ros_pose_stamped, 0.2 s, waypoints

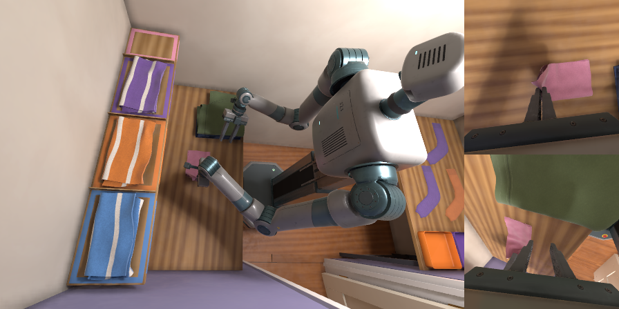R 428 -159 107, 23 56 -80, -96 1 -27, 44. L 560 55 73, 13 -6 -99, -1 -100 6, 4. Base. Camera 584 338 1202, -16 -35 -92, -98 -1 17
right_pose: {position: {x: 0.4280, y: -0.1594, z: 0.1069}, orientation: {x: -0.696, y: 0.644, z: 0.112, w: 0.297}}
right_gripper: {position: 0.0445}
left_pose: {position: {x: 0.5602, y: 0.0552, z: 0.0725}, orientation: {x: 0.998, y: -0.001, z: 0.064, w: 0.029}}
left_gripper: {position: 0.0043}
base: {forward: 0.0000, left: 0.0000, turn_left: 0.000}

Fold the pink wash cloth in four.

right_pose: {position: {x: 0.4280, y: -0.1595, z: 0.1069}, orientation: {x: -0.695, y: 0.645, z: 0.112, w: 0.297}}
left_pose: {position: {x: 0.5609, y: 0.0407, z: 0.0806}, orientation: {x: 0.997, y: -0.002, z: 0.070, w: 0.022}}
left_gripper: {position: 0.0055}
